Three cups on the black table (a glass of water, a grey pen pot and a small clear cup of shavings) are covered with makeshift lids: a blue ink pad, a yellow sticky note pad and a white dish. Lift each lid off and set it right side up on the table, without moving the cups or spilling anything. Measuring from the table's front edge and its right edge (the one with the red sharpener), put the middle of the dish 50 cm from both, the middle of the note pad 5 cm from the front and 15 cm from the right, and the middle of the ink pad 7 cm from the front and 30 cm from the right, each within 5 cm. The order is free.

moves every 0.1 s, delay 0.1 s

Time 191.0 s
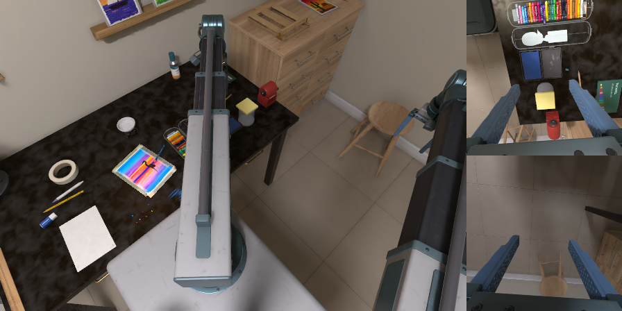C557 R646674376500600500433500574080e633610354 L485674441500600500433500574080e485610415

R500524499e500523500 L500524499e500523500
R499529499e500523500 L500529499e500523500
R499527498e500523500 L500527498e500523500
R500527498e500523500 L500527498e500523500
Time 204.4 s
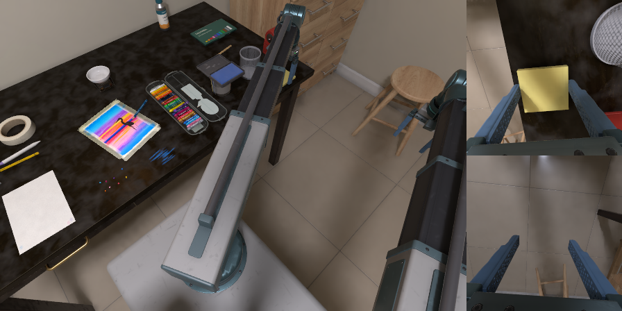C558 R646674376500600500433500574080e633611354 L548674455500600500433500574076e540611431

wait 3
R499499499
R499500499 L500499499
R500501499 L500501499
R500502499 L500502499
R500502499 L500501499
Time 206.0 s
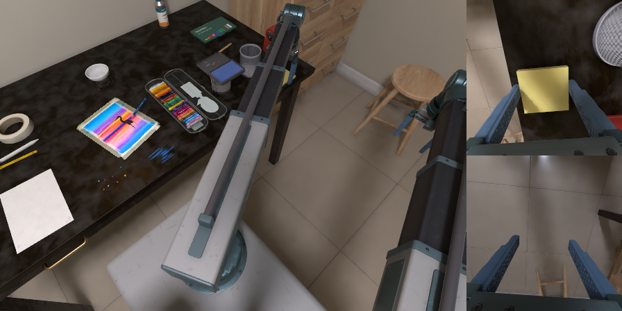C558 R646674376500600500433500574080e633611354 L548674456500600500433500574076e540611431

hold
L500498499500500500514
hold
hold
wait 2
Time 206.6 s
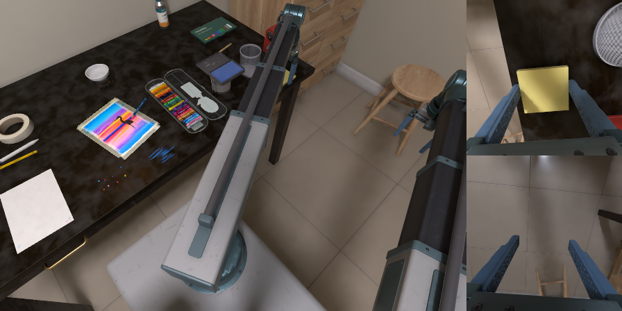C557 R646674376500600500433500574080e633611354 L548674455500600500433500574080e540611431

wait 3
R500497499 L500497499
R500493499e500495501 L500492499e500495500
R500486499e500488501 L500486499e500488500
R500479499e500482501 L499478499e500482500
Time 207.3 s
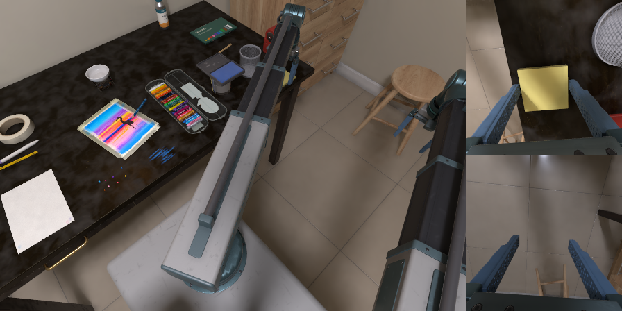C558 R646674375500600500433500574080e633612354 L548674455500600500433500574080e540612431

R500473499e500478501 L499472499e500478500
R500468499e500477501 L500468499e500477500
R500468499e500477501 L500468499e501477500
R500468499e500477501 L500468499e500477500
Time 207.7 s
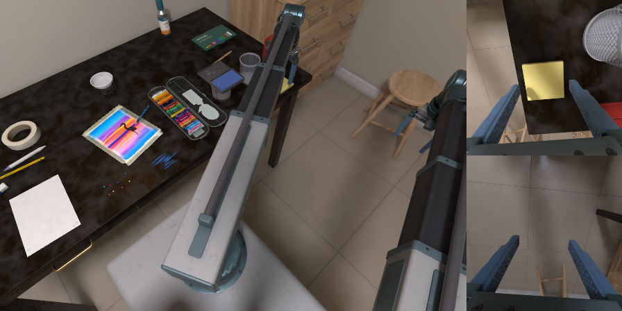C557 R646674376500600500433500574080e633612354 L548674456500600500433500574080e540612431

R500469499e500477501 L500469499e500477500
R499469499e500477500 L500468499e500477500
R499469499e500477500 L500469499e500477500
R500469499e500477501 L500468499e500477500
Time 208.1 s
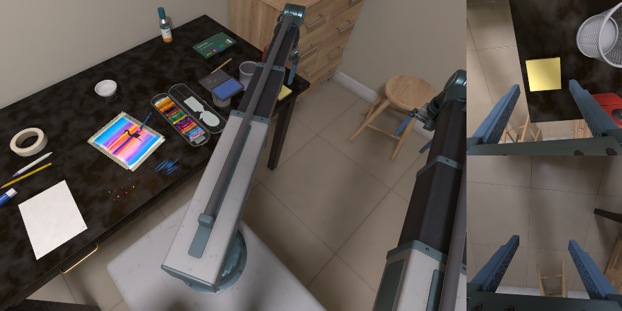C557 R646674376500600500433500574080e633612354 L548674456500600500433500574080e540612431

R500469499e501477501 L500469499e500477500
R500470499e501477501 L500470499e500477500
R500473499e501477500 L500473499e500477500
R500479499e501481500 L500479499e500481500
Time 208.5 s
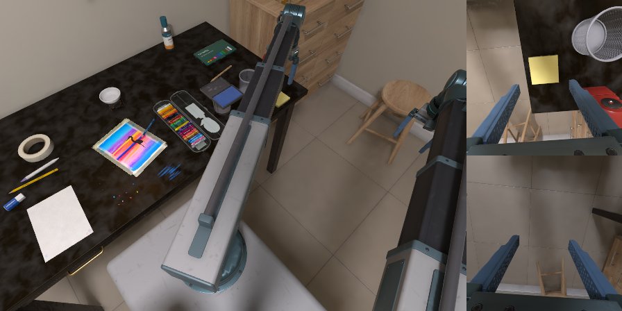C557 R646674376500600500433500574080e633612354 L548674456500600500433500574080e540612431

R500488499e501490500 L500488499e500490500
hold
hold
hold
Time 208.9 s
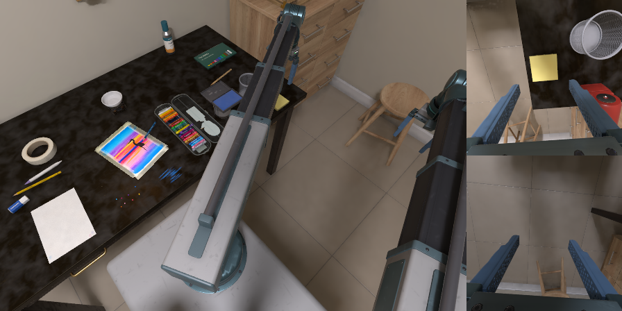C557 R646674376500600500433500574080e633611354 L548674456500600500433500574080e540611432

hold
L495498497
L491498496
L484498494
L479498492
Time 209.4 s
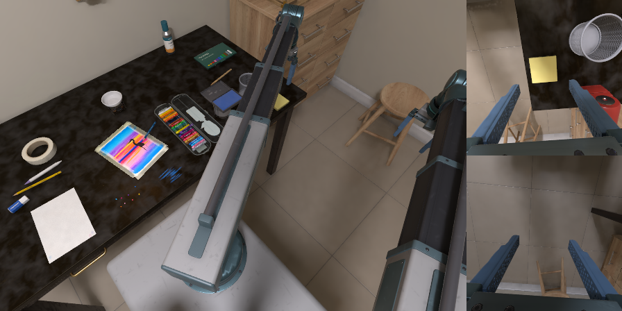C557 R646674376500600500433500574080e633611354 L546674455500600500433500574080e538611431

L472498488
L468498485
L464498483
L462498482
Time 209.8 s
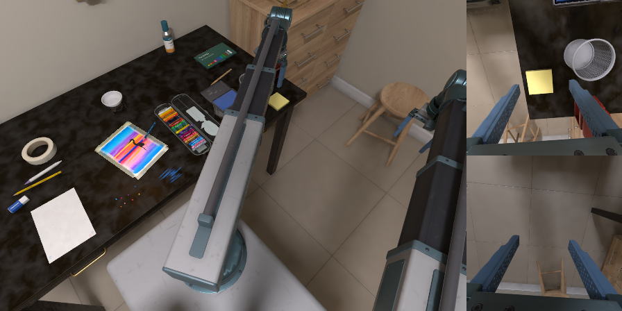C557 R646674376500600500433500574080e633611354 L536674451500600500433500574080e529611426

L460498482
L459498483
L458498484
L459498484
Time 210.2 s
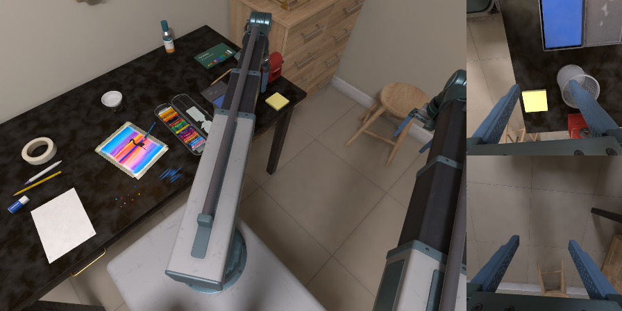C557 R646674376500600500433500574080e633611354 L519674444500600500433500574080e514611419

L461498484
L465498486
L470498488
L475498489
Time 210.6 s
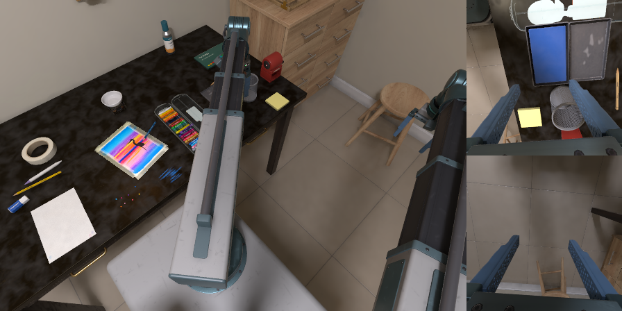C557 R646674376500600500433500574080e633611354 L504674438500600500433500574080e500611412

L482498491
L488498494
L495498497
L498498498
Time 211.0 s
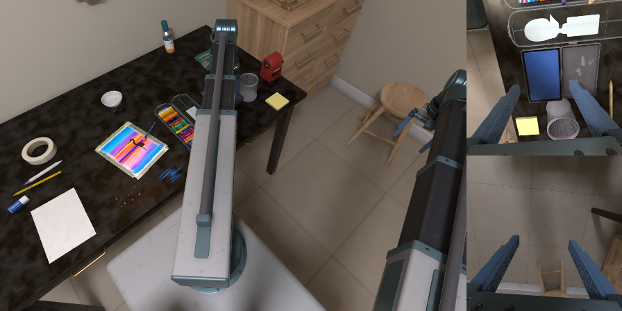C557 R646674376500600500433500574080e633611354 L495674435500600500433500574080e494611409

hold
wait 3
L501498498
L502498497
hold
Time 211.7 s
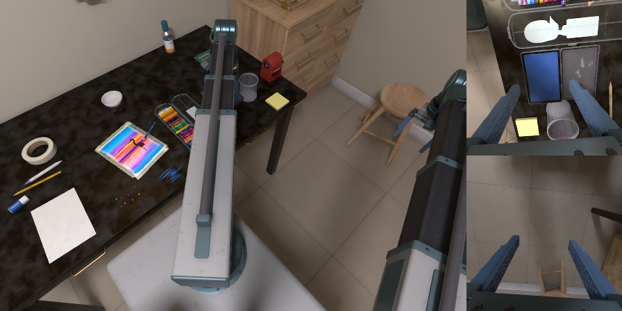C557 R646674376500600500433500574080e633611354 L494674434500600500433500574080e493611409

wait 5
R500499499 L500499499
R500500499 L500500499
R500501499 L500500498
R500501498 L500501498
